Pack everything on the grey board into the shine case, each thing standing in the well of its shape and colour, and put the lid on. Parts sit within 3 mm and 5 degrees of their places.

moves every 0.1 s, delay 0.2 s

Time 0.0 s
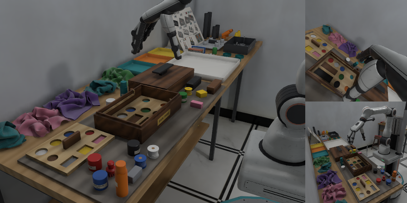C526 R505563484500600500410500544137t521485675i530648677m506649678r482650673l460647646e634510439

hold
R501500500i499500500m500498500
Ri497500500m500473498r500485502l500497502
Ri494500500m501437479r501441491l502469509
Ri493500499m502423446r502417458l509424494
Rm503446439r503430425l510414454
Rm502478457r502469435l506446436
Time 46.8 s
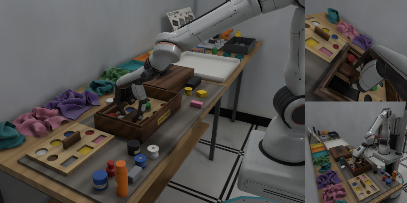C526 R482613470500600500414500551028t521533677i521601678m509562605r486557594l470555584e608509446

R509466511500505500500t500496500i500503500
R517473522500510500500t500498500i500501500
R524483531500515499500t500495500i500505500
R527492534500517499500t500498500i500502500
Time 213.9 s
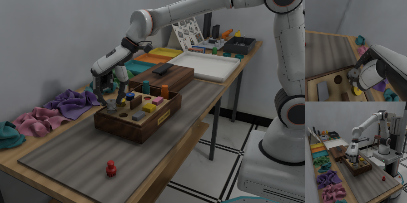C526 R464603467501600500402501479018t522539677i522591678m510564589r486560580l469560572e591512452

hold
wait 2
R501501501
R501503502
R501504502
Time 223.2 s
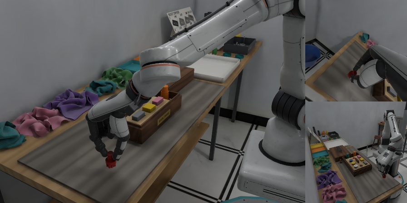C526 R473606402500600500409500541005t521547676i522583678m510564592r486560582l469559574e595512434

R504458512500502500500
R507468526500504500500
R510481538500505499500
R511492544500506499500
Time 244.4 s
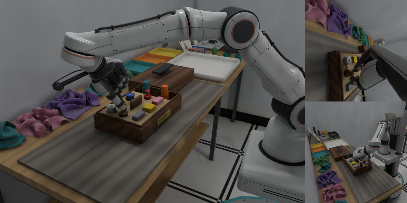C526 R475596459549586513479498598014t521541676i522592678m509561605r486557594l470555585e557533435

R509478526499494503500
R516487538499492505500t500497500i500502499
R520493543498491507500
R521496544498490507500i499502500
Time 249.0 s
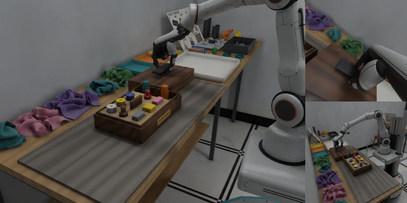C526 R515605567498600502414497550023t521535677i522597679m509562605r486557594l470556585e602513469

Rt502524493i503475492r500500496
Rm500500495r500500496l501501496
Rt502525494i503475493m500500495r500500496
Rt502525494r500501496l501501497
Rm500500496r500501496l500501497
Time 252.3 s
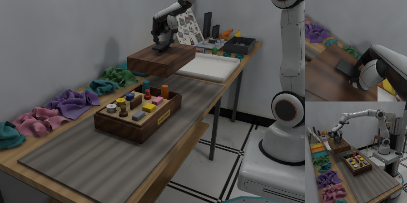C526 R514573562498600502414497551022t521537677i521596678m509564589r486560580l469559573e606511462

R489496460
R490497461
R490498460
R490497461
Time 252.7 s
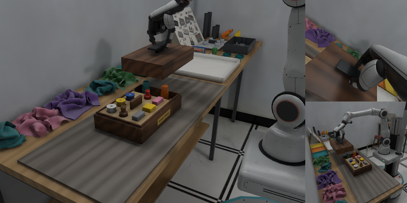C526 R509572545498600502414497551022t521537677i521596678m509564589r486560580l469559573e610509453

R489497461
R489497461
R489497461
R489497461
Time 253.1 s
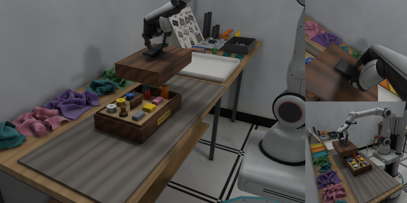C526 R504572530498600502414497551022t521537677i521596678m509564589r486560580l469559573e616508447

R490497462
R490497462
R489498461
R489497461
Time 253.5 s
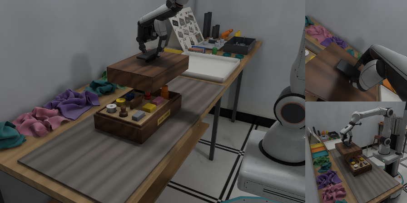C526 R499572513498600502414497551022t521537677i521595678m509564589r486560580l469559573e620508443

R490497462499499500500
R491497465
R491499468
R493504474
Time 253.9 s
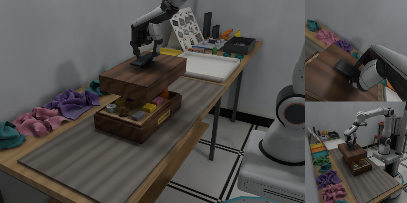C526 R494572494498600502414497550022t521537677i521595678m509564589r486560580l469559573e623508443

R495509480
R497512488
R499514494
R501514499
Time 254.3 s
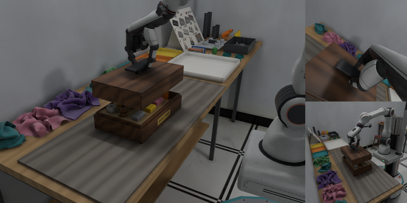C526 R491575486498600502414498550022t521537677i521595678m509564589r486560580l469559573e623508443

R501513500
R501511501
R501510501
R501507500
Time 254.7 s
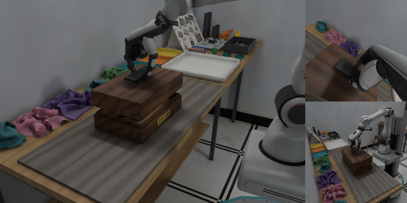C526 R491582485498600502413498550022t521537677i521595678m509564589r486560580l469559573e622508444

R501503500
R502500500
hold
R501497500
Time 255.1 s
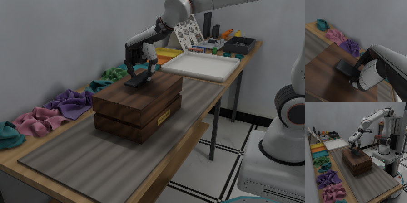C526 R491586485498600501413498550022t521537677i521595678m509564589r486560580l469559573e622508444

hold
hold
R501499501
R501501501
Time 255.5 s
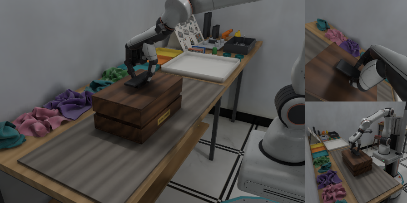C526 R491586485498600501413498550022t521537677i521595678m509564589r486560580l469559573e622508444

R501501501
R501499500
R501499500
hold
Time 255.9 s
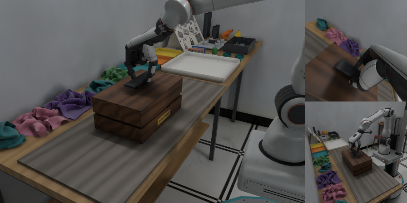C526 R491587485498600502413498550022t521537677i521595678m509564589r486560580l469559573e622508444

R501499500
Rt501525493r500501499
R501499500
R501499500
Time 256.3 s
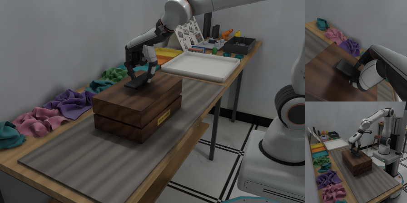C526 R491588485498600501413498550022t521537677i521595678m509564589r486560580l469559573e622508444

R501500500
R501500500
R501500500
R501500500
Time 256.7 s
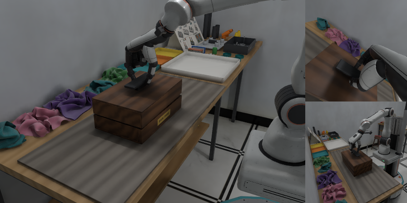C526 R491589485498600501413498550022t521537676i521596678m509564589r486561579l469559572e621508444

hold
R501498500
R501498500
R501499501
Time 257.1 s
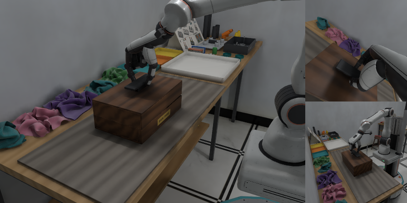C526 R491590485498600501413498550022t521537676i521596678m509564589r486561579l469559572e621508444

hold
R501499500
hold
hold
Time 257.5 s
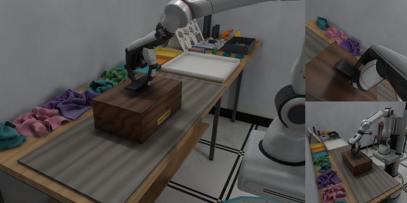C526 R491590485498600501413498550022t521537676i521596678m509564589r486561579l469559572e621508444

hold
hold
R501498500
R501499500
hold
R501500500
hold
hold
R501501500
hold
R501502500
hold
R501502500
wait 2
R501501500
R501502500t502519495i503481495
Rt501506499i501494499
R501501500t500499500i500501500
Rt500499500i500501500
Rt500498500i500501500
Rt500498500i500502500
Rt500495500i500505500m500499502r500499502l500499502
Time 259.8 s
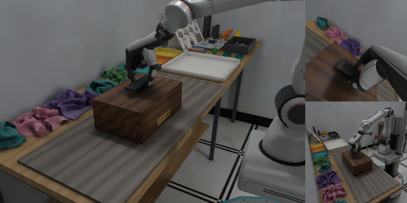C526 R491591485498600501413498550026t521535676i521598678m509564589r486561579l469559572e621508444

Rt500490500i500511500m500499508l500499504
Ri500508500m500499508r500497508l500498504
Rm499500509r500498506l501498508
Rt501499500m499499508
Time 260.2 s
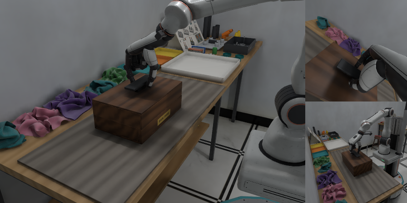C526 R491591485498600501413498550036t521528677i521606678m509563594r486560582l469558575e621508444

Rm500499507r500500503l500500504
Rm500500503r500500503l500500503
Rm500500502r500500503
Rr500500503
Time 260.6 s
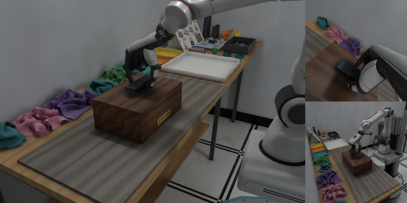C526 R491591485498600501413498550039t522525676i521608678m509562604r486558589l469557582e621508444

Rr500500503l501499501
hold
Rr500499502
R501497500
R501493500t499498500i500501500
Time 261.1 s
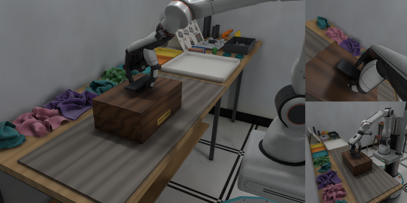C526 R491591485498600501413498550039t522525676i521608678m509562605r486558593l470555585e621508444

R501486501
R501481501t500498500i500502500
R501477500t500498500i500502500
R502474499
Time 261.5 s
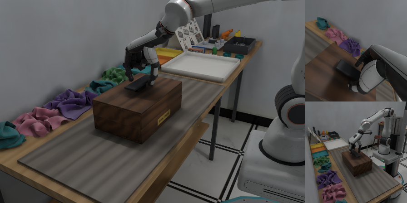C526 R491587485498600502413497550041t521523676i521609678m509562605r486557594l470555585e622508444

R505471498
R508469497t500498500i500501500
R510469495t500496500i500504500
R512468495t500499500i500502500
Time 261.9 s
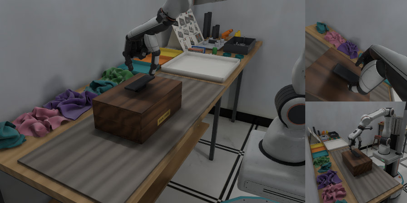C526 R493574484498600502414497550044t521522677i521611678m509562605r486557594l470555585e625508443

R512469495t500495500i500505500
R511472495
R509477496
R507481497
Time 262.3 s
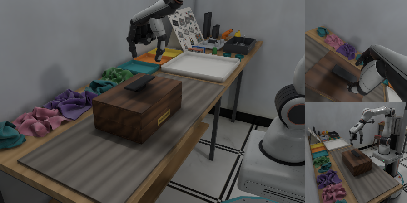C526 R497562482497600502414497550050t521518677i521615678m509562605r486557594l470555585e630509442

R505487498
R503491499
hold
hold
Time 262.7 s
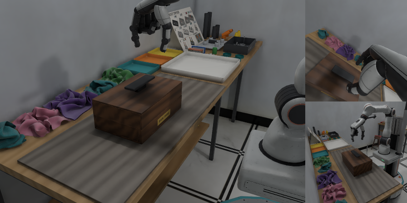C526 R500554481498600502413497550053t521516677i521617678m509562605r486557594l470555585e631509441

hold
hold
hold
hold
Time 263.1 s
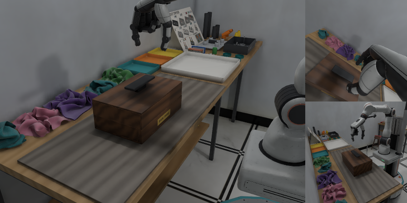C526 R500554481498600502413498550053t521516677i521617678m509562605r486557594l470555585e631509441

hold
hold
hold
hold
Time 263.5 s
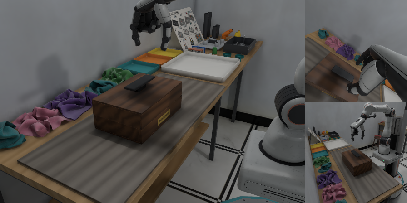C526 R500554481498600501413498550053t521516677i521617678m509562605r486557594l470555585e631509441

hold
hold
hold
hold
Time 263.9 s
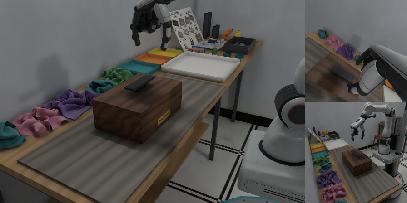C526 R500554481498600501413498550053t521516677i521617678m509562605r486557594l470555585e631509441

done
